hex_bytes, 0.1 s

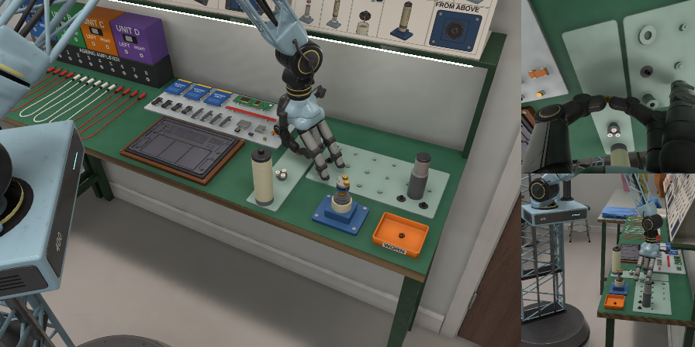R 58 749 930, 0 100 0, 71 0 -70, 3, tips 0 -15 158, 30 110 169, 0 11 160, -30 109 168. Base. Camera 773, -4 66 75, 100 6 0

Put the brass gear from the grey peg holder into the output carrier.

7D085F70280080385BFFF8008008008007EA80C8008008008007DE815800800800
